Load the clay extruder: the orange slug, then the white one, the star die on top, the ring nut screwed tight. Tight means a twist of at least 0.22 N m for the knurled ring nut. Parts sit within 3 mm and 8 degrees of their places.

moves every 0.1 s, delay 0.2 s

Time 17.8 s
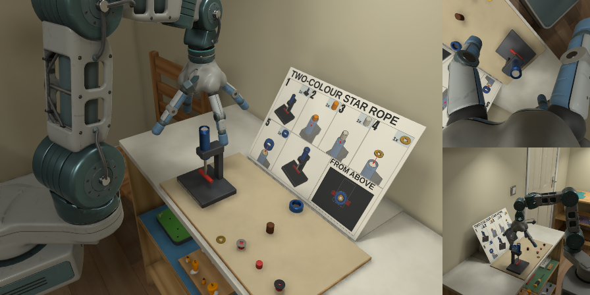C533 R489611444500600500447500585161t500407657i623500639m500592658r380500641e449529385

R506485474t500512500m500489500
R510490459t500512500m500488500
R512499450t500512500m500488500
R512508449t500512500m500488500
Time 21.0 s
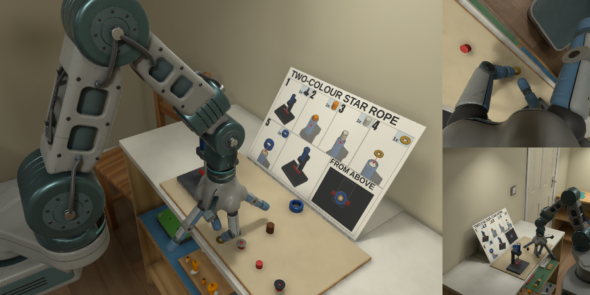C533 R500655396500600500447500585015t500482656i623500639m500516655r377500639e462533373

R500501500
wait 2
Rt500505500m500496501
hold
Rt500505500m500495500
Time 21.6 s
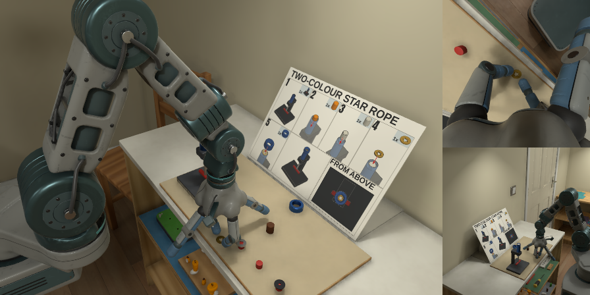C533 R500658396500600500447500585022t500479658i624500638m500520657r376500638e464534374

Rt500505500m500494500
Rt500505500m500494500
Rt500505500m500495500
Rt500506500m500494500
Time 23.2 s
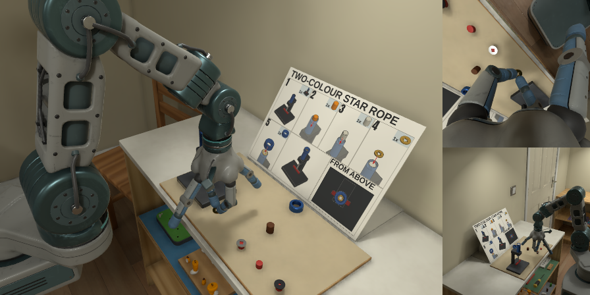C533 R498639404501600500440500580002t500490657i614500647m500511658r389500648e452529370

R494461532500487500500i499500501
R493461532500487500500i501500499
R493462533499488500500i502500498e500500508
R493465535499489501500
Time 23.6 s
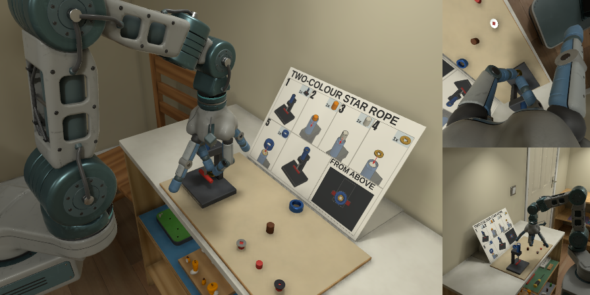C533 R495622417501600501427500569002t500490657i612500648m500511658r392500651e447527371

R492472537500490501500i498500501
R491482541500490500500i495500503
R492492537500492500500
R494502526500495501500i495500503
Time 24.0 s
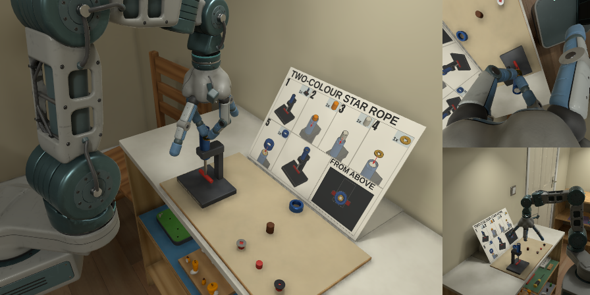C533 R492608432500600500417500556002t500490657i613500647m500511658r393500651e448528376

R497505513
R499503505501499500500
hold
hold
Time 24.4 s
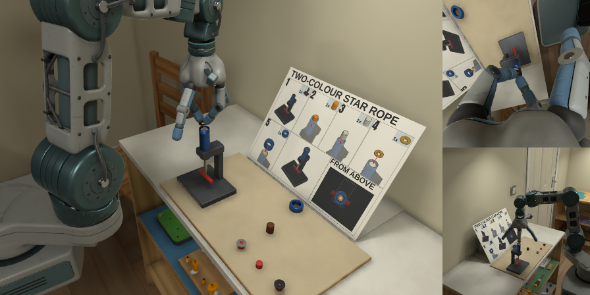C533 R489607443500600500413500549002t500490657i607500650m500511658r393500651e450529384

hold
hold
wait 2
R501505501
R502510502
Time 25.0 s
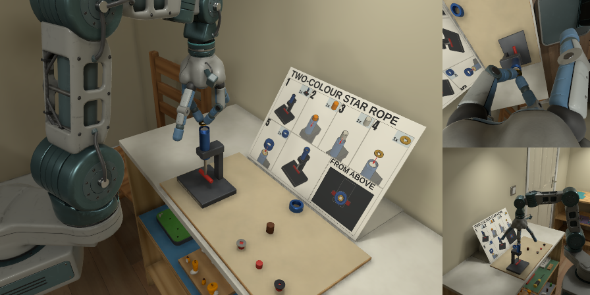C533 R489607443500600500413500549002t500490657i607500651m500511658r393500651e450528384

R501510502
R500506501
hold
hold
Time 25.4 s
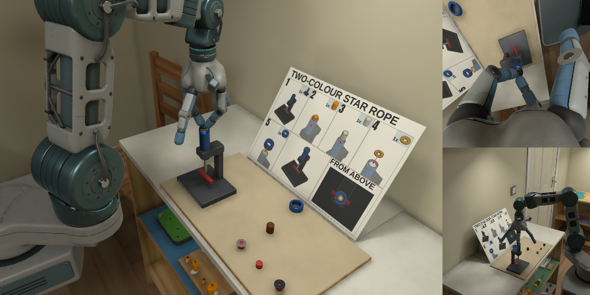C533 R489610444500600500413500549002t500490657i607500651m500511658r393500651e450529385

hold
Rt500503499i502500499m500495497r498500499
Rt500495500i508500495m500503499r492500494
Rt500487501i515500489m500512500r488500491
Rt500485500i515500489m500516500r489500491
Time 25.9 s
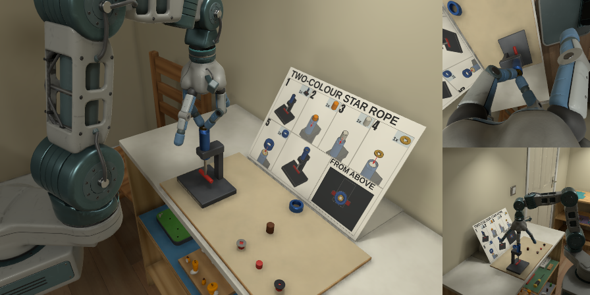C533 R489611444500600500413500549003t500489657i608500650m500511657r392500650e450529385

Ri511500491m500513501r490500491
Rr493500494
Rt500498500
Rr498500499
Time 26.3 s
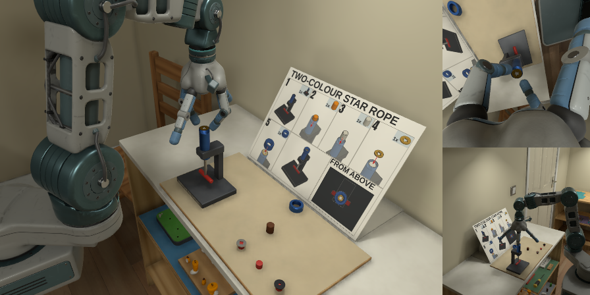C533 R489611444500600500413500549031t500475657i623500639m500525657r379500640e450529385

hold
hold
Rt500496501i498500501m500504501r502500501
Rt500480505i492500507m500520505r509500507
Rt500462506i481500514m500544506r519500514
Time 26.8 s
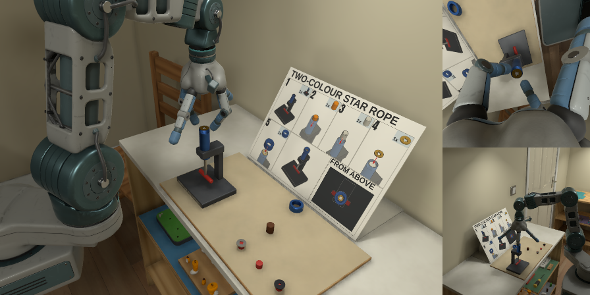C533 R489611444500600500413500549033t500474657i624500638m500526658r376500638e450529385

Rt500447501i474500516m500556500r526500516
Rt500453495i476500513m500550495r523500513
Rt500470494
hold
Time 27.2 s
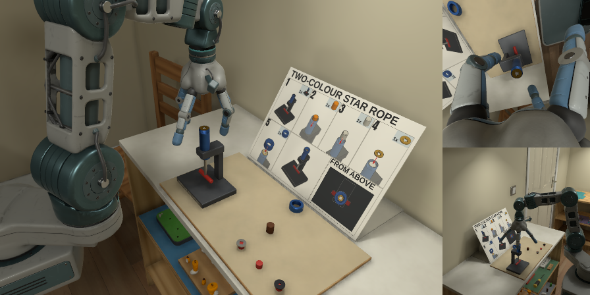C533 R489611444500600500413500549107t500437664i609500650m500562664r392500650e450529385

hold
Rr501500501
R502496499t500512500i487500501m500489500r513500501
R505489498500499500500
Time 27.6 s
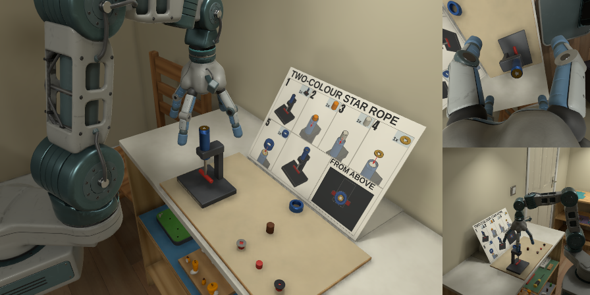C533 R489611444500600500413500549161t500407658i594500657m500593658r406500657e450529385

R515486494t500511499i488500500m500489499r511500500
R530489490500498500500t500510499i490500499m500491499r510500499
R542496485500497500500t500511499i489500499m500490499r510500499
R546504483500495500500t500512500i489500500m500488500r511500500
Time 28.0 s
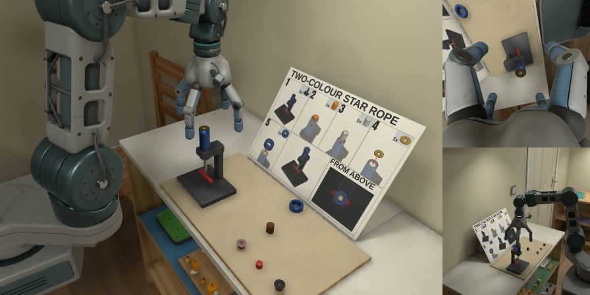C533 R494606442500600501412500548142t500420658i580500658m500581658r419500658e451529385

R545513483500495499500t500513500i488500500m500488500r511500500
R542522484500495499500t500513500i487500500m500488500r512500500
R539529486500495499500t500513500i488500500m500488500r511500500
R537535486500494499500t500512500i488500500m500488500r512500500
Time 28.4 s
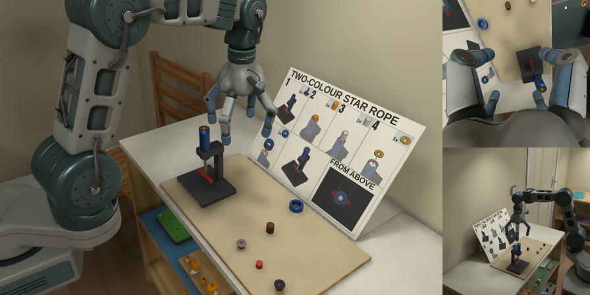C533 R513609436500600500409500542114t500436657i567500657m500568658r432500658e459532387

R535538487500494499500t500512500i488500500m500488500r512500500
R533539488500494499500t500512500i488500500m500488500r512500500
R532539489500495499500t500512500i488500500m500488500r512500500
R531540489500496499500t500510500i488500500m500488500r512500500
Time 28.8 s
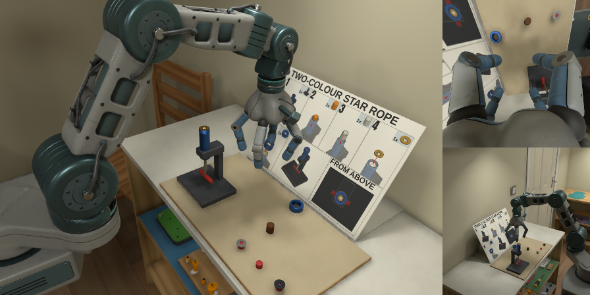C533 R528624430499600500406499534084t500451657i553500658m500554658r445500658e470538389

R530539490500496499500t500505500i490500500m500488500r512500500
R530537491501496499500t500502500i495500500m500495500r506500500
R525531492501497499500i499500500r502500500
R518523493500498499500t500505499i494500498m500495498r505500498
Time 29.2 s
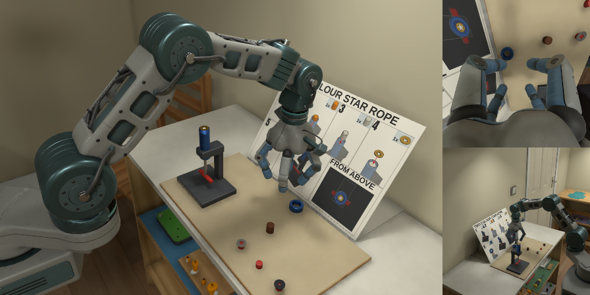C533 R541640426499600500404499527060t500462657i540500658m500540658r459500658e482548392

R510513497t500499500i499500500m500499500r501500500
R505505499t500503499i494500498m500493498r507500498
Rt500498501i501500501m500500501r500500501
R500500500
